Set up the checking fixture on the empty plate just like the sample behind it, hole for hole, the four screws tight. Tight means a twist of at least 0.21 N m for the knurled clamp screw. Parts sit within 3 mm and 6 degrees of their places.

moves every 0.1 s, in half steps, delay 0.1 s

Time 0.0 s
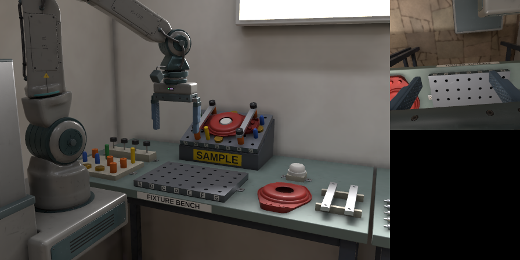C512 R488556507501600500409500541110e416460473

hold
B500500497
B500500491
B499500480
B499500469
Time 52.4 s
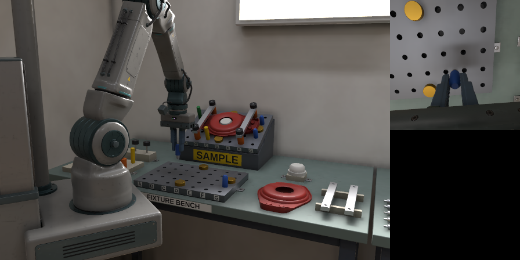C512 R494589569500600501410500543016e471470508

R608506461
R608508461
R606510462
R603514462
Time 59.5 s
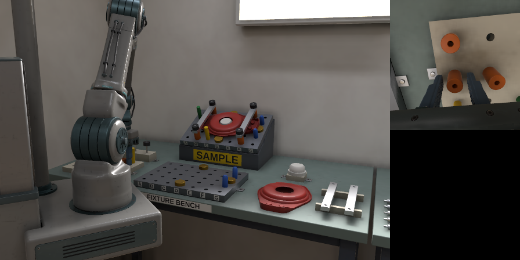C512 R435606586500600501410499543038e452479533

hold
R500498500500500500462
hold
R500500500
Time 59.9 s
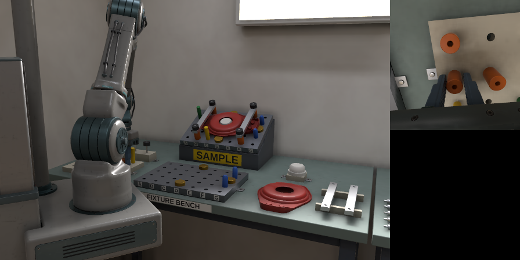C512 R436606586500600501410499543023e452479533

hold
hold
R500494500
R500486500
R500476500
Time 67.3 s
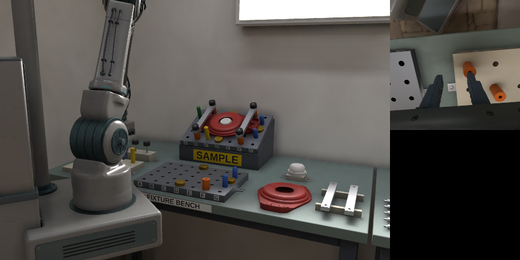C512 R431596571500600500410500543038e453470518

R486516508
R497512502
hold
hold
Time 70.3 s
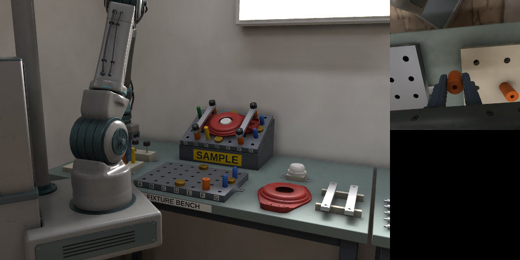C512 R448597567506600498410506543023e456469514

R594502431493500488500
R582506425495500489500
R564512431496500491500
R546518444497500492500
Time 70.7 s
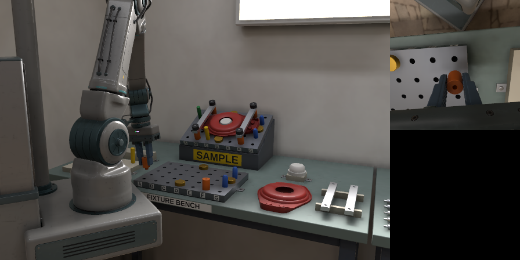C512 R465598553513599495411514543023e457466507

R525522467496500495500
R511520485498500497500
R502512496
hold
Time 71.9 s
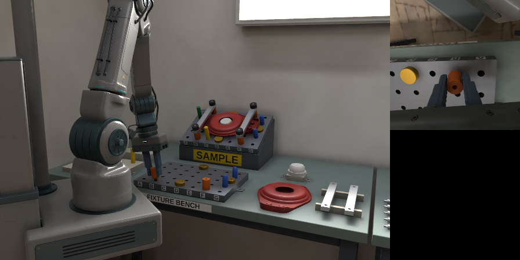C512 R468603548515599493411517543023e459467511

R497506500
R496502501501500502500
R498504501504500509500
R502504499507500517500
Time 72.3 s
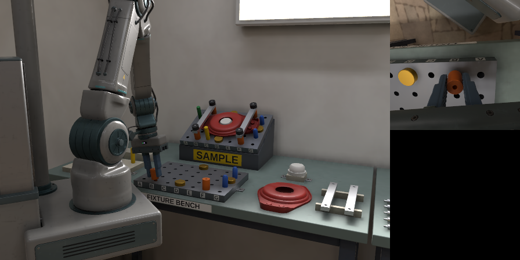C512 R468604548512599495411513543023e460468511

R500504500
R500502500504500505500
hold
hold
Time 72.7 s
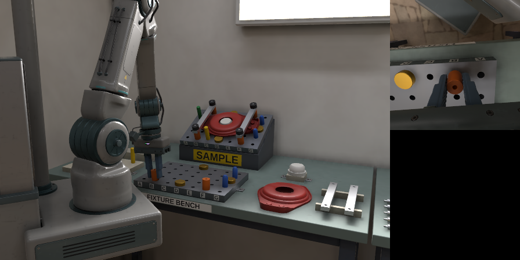C512 R468605548508600497410509543023e462468509

R500504500504500509500
R502506499507500517500
R502506499506500515500
R502502499502500506512
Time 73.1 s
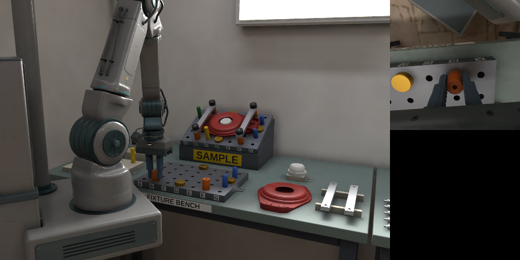C512 R469605548500600501410500543023e467468507

R500502500500500500500
hold
hold
hold
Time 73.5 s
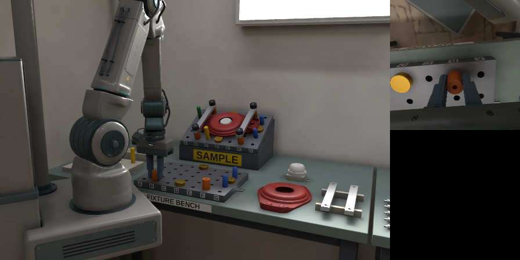C512 R469605548500600501410500543028e467468507

hold
hold
R500490500
R500478500
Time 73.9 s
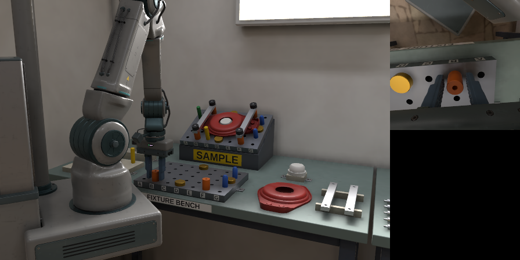C512 R469604548500600500410500543035e467468507

R502460499
R497450502
R478452521
R455462543500500500503
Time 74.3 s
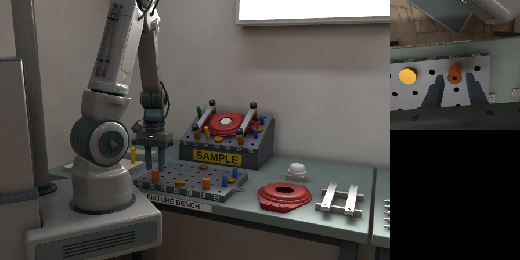C512 R467596549500600501410500543035e461465500

R433476564
R420486576
R414494583
R413498584e503524565
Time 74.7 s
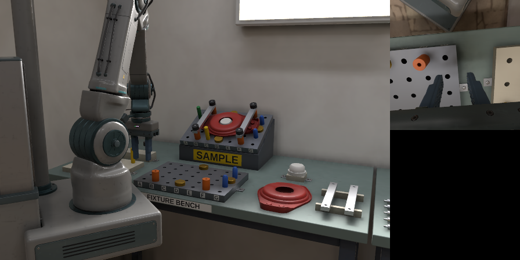C512 R452592564500600500410500543038e459466507

R411500582
R411502582
R413504581
R418508577
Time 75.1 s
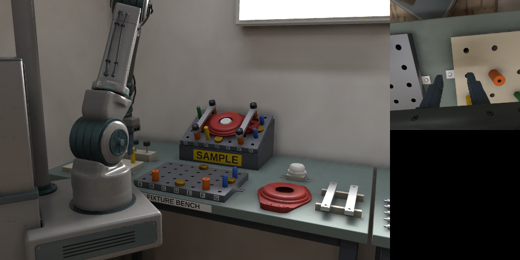C512 R434593581500600500410500543038e457472522

R430514566
R446518552
R468520531
R485520513
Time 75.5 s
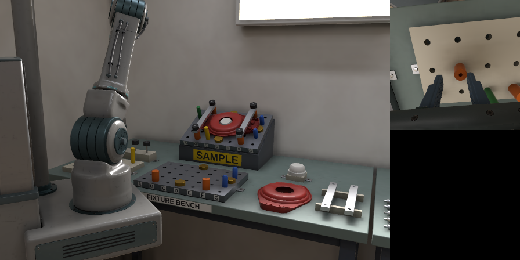C512 R422596592500600500410500543038e454479533

R497514502
hold
R500500500
hold
R500502500
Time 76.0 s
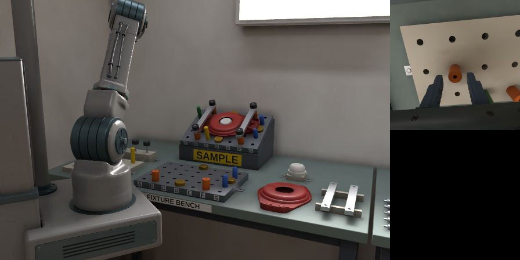C512 R422598593500600501410499543038e453480534

R500512500
R500522500
R500530500
R502530499
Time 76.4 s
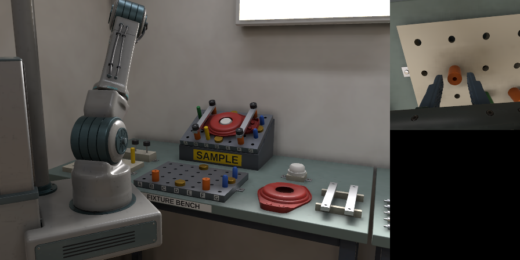C512 R422602593500600500410500543038e453482537

R502524499
R500518500
R497510500
R500504500
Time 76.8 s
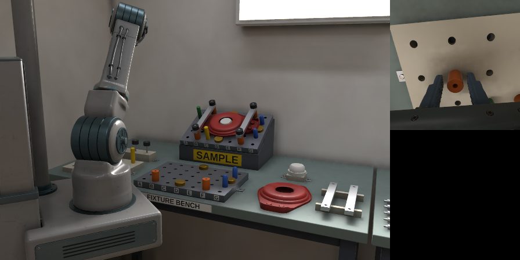C512 R422606593500600500410499543038e453483539

hold
R502500499500500500462
hold
hold
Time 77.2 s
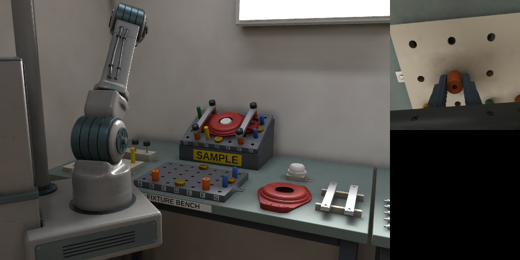C512 R422606592500600500410500543023e453483539

R500500500
hold
R500494500
R500486500
R500476500
R502466499
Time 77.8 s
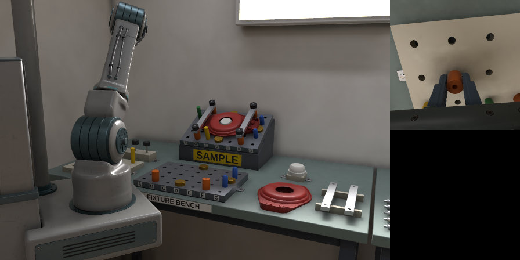C512 R422604592500600501410499543023e453482538

R507454500
R522446499500500497500
R552446497499500496500
R584452496497500492500
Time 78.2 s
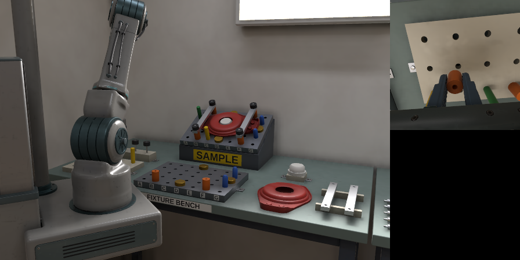C512 R427594592501600501410501543023e454477531

R610468494495500494500
R618486493494500492500
R621498493496500491500e543500484
R622500495496500491500
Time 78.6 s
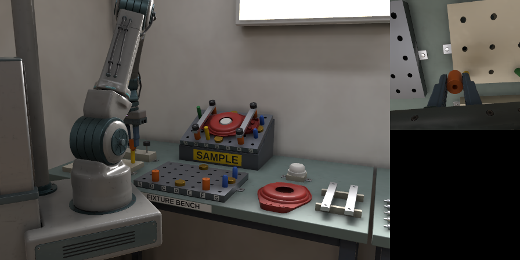C512 R450589591507600498410507543023e462475525

R622504495497500492500
R621508493497500492500
R616518492496500491500
R607528494497500492500
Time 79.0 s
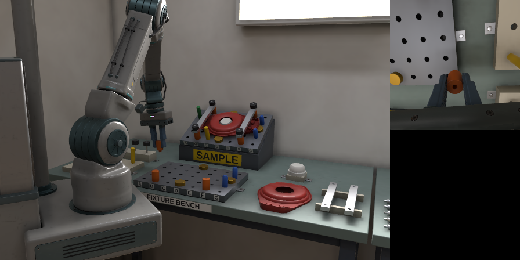C512 R477592589513599494411514543023e470477524

R584540496498500494500
R558546497498500494500
R529540499
R510530500
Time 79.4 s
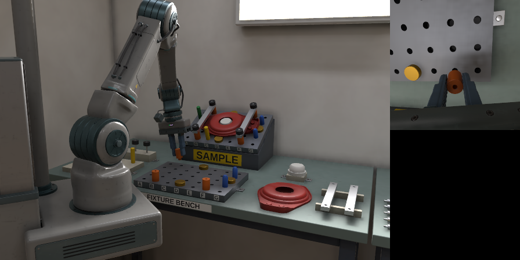C512 R488601589516599493411517543023e475482528

R502516499
hold
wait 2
R500502500
R500506500498500501500
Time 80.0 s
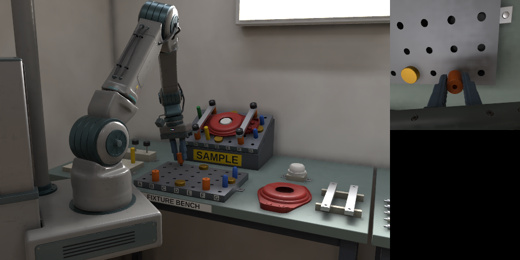C512 R488602589516599493411517543023e476483529

R500508500
R500508500
R498504501
R497502502
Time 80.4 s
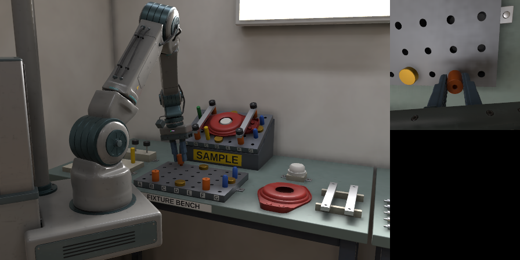C512 R488603589515599493411517543023e476484530

R498504501504500509500
R502504499509500516500
R502502499508500514500
R500500500
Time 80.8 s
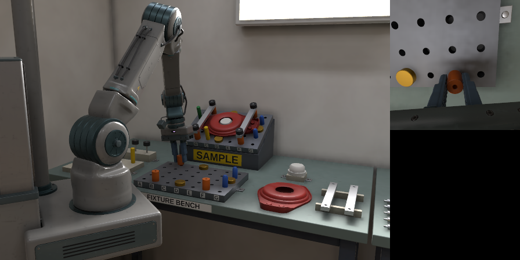C512 R488604589509600496410509543023e480484528

hold
hold
R502504499504500509500
R503506498507500517500
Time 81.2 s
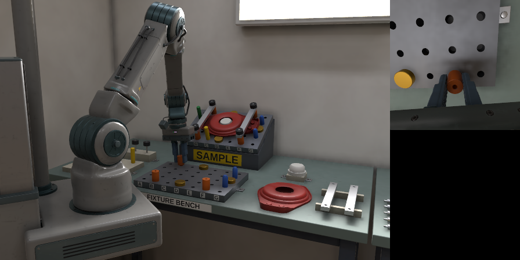C512 R488604589507600497410508543023e481484527

R502506499
R500504500502500506512
hold
R502502499500500500500
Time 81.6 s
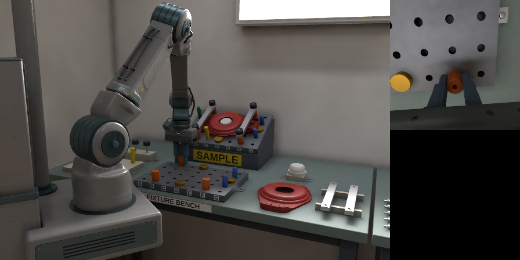C512 R488605589499600500410499543035e485485525

hold
hold
R499490498
R500478497
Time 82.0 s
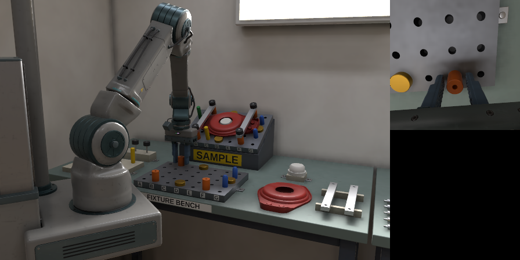C512 R488605589500600500410500543035e484484525

R500460500
R498448501
R480440507
R459440512500500500503
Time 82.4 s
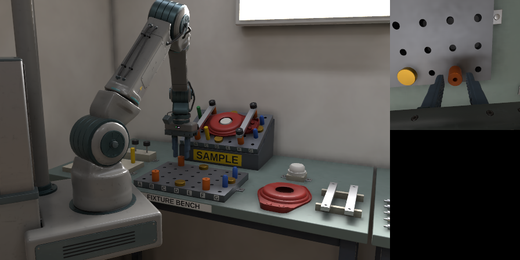C512 R487595589500600500410500543035e481480521

R429448525
R406462534
R391476538
R388484537e464502529
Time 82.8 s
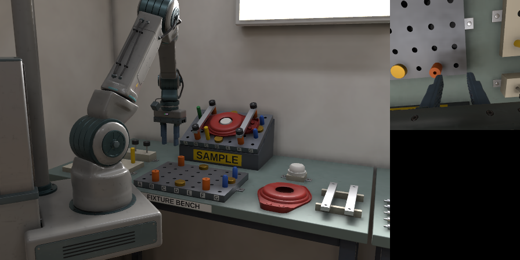C512 R473587594500600500410500543038e473477522

R388490537
R388494537
R387496538
R390498539
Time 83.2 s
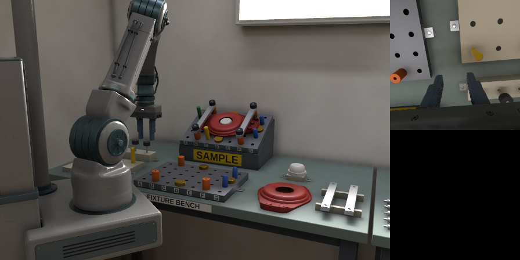C512 R447585603500600500410500543038e465479530

R390500539
R390500539
R387504538
R388508537503500500500
